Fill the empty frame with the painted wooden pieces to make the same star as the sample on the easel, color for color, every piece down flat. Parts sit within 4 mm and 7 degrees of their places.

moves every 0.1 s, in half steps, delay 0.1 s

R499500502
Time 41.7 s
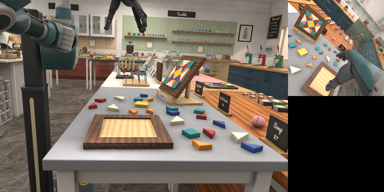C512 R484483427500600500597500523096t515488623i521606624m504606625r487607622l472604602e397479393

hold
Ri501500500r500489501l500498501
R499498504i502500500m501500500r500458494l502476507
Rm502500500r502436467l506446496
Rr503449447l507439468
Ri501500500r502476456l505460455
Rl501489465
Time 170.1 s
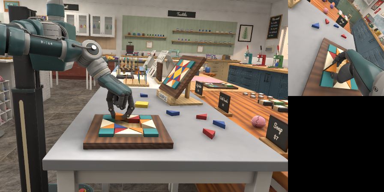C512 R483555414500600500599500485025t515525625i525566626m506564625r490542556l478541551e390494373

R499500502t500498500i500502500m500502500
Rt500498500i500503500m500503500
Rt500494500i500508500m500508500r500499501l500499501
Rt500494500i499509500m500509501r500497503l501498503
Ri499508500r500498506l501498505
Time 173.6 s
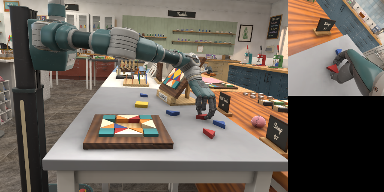C512 R564561446500600500545500411031t515524624i523571625m506570625r490540565l479539559e482497425

hold
Rt500502500i500498500m500497500
Rt500508500i500492500m500491500
Rt500511500i500489500m500488500
Rt500511500i500489500m500490500
Rt500503499i500499499m500499499r500500499l500500499
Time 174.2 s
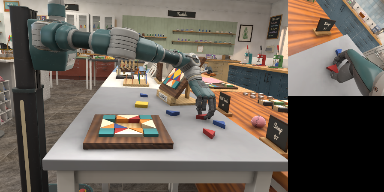C512 R564561446500600500545500411019t515529625i524564626m506563626r490540566l479539560e482497425

R496500502t501507498i499499499m500499498r500500497l500500498
R496496502t501510496i499498498m500497497l500500497
R497474500t501509497i499496499r500500497
R492448497500504500500t501509497i499494498m500494498r500500497l501500497
R470440479500516500500r500500497
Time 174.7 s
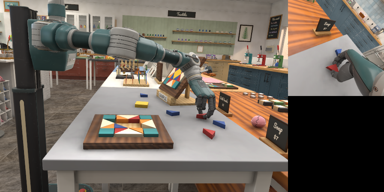C512 R564558446500600500545500411018t515531623i524564625m506564625r490540563l479539557e482495424

R445448459500528500500i499494499r500500497l501501498e482472456
R422464441500540500500r500500497l500500498
R406478432500550500500
R398490426500554500500t500510498r500501497l500500498
R397498424500554503500
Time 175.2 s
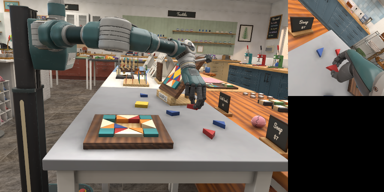C512 R547548433501600500514500401018t515530624i524564625m506563625r490540559l479539554e473491408

R396504422500552503500
R394506424499552502500r499501499l500501499
R394502424499554502500
R397500424500554503500
R400498423500554503500r500502499l500501499
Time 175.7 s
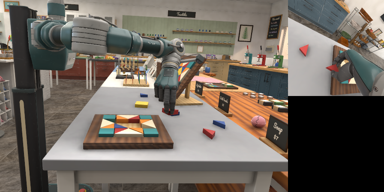C512 R520548413501600500468500405018t515530624i524564625m506563625r490541557l478541552e457492391

R405500426500550503500
R427510444499540502500
R452520467499526502500e471472485
R478516487
R492504497500504500500
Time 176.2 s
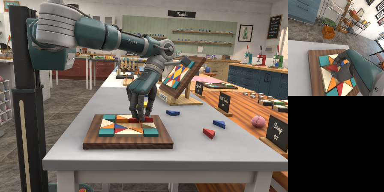C512 R502551398500600500438500422018t515530624i524564625m506563625r490543556l478541551e446485383

R496500502
hold
hold
hold
R498504503500502500500
R499512504
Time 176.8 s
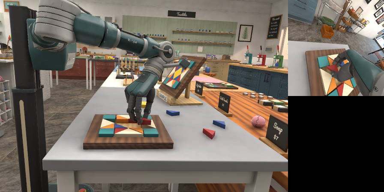C512 R502552398500600500437500422018t515530624i524564625m506563625r490543556l478541551e446486383

R499516504
R502516504
R507510500
R513502495
R513500495
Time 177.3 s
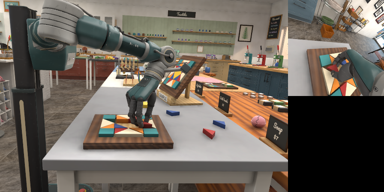C512 R503555398500600500437500423018t515530624i524563625m506563625r490543556l478541551e448486384

R511500495
R504500498
hold
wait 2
Rt501506498i500497499m500497499
Rt500501500i500499500m500499500
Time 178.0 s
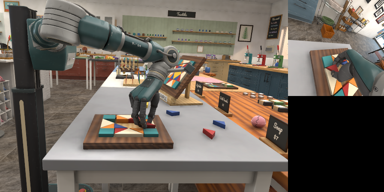C512 R505555397500600500437500423018t514530624i524563625m506563625r490543556l478541551e449487385

Rt500499500i500501500m500501500
Rt500499500i500502500m500502500
Rt500498500i500503500m500502500
Rt500497500i500503500m500503500
Rt500492500i500508500m500507500r500498502l500499501
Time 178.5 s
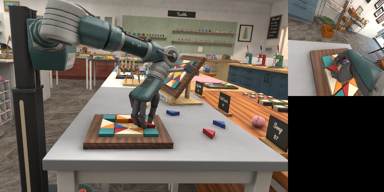C512 R505555397500600500437500423022t514528624i524566625m506566625r490543556l478541551e449487385

Rt501491500i499508500r500497504l500499503
Rt501491500i499508500r500498506l501497504
Rl501499505
R500492507r500500503
R505472521500496500500r500500502l501500503
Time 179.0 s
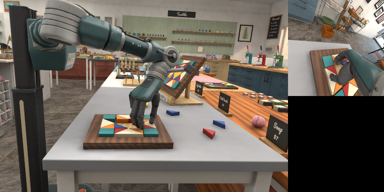C512 R505555398500600500437500423040t515519624i523575625m506572625r490541562l479539556e449486385

R518458544500492500500t500502500i501499500r500500502l500500502
R536466578500484500500t500503500i501497500r500500502l500500502e549472539
R549482605500478500500r500500502e570466561
R555492617500476500500r500500502l500500501e575466574
R554498618500476500500e574472583
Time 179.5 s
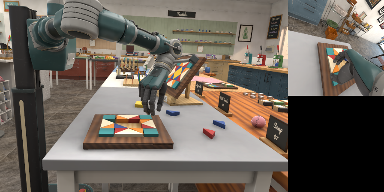C512 R515548418500600500449500414036t515521624i524572625m506572625r490540565l478539559e463480397

R553498617500476500500e569480587
R553500617501476498500e565492592
R554506618501476498500
R549518608501478498500
R536534578500484500500
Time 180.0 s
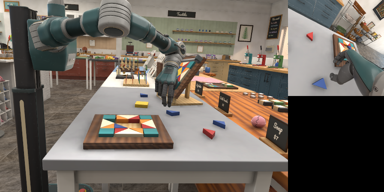C512 R531551450499600500469500405036t515521624i524572625m506572625r490540566l478539559e479478420

R521540546501490498500
R509526518501494498500
hold
hold
hold
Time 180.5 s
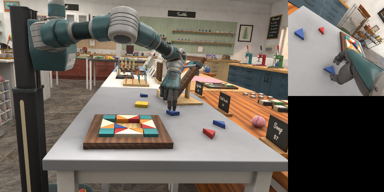C512 R533556453500600500473500404036t515521624i524572625m506572625r490540566l478539559e482482426

R498512503
R498526503
R496528502
R497518500
R497510500
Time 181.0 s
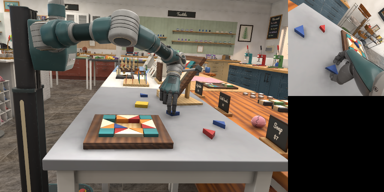C512 R533560453500600500473500404036t515521624i524572625m506572625r490540566l478539559e483485426

hold
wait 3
Rt500501500i500498500m500498500
Rt500507500i500493500m500492500
Rt500510500i500489500m500488500
Rt500510500i500489500m500489500
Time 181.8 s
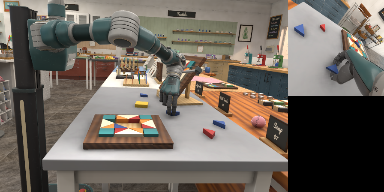C512 R533561453500600500473500404024t515526624i524566625m506565625r490540566l478539559e483485426

Rt500509500i500495500m500495500
Rt500500499i499500499m500500499
Rt500505498i499499499m500498498r500500499l501500499
Rt501509497i499496498m500495497r500500497l501500497
R496494502i499495499
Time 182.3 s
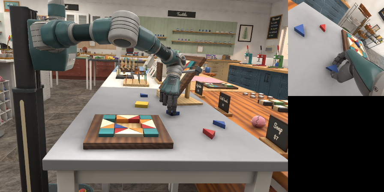C512 R533561453500600500473500404019t515529624i524563625m506562625r490540565l479539558e483485426

R496472502t501510498i499494499r500500497e499480502
R493450495498496499500m499495499r500500497l501501498
R479442471498482499500l501501498
R461452441500466500500r500500497l500501498
R446466413500450500500
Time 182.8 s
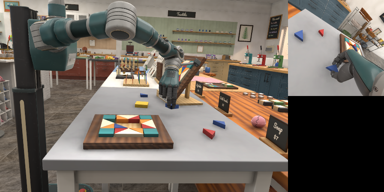C512 R530551448500600500485500401018t515529624i524563625m506561625r490540561l479540555e477477417

R433480400500440500500r500501497l500500498
R430490398500436500500e391492370
R430494398500436500500r500501498l500501498e375506379
R430498400499436502500e355538382
R429502402499436502500r499501498l500501499e332570388
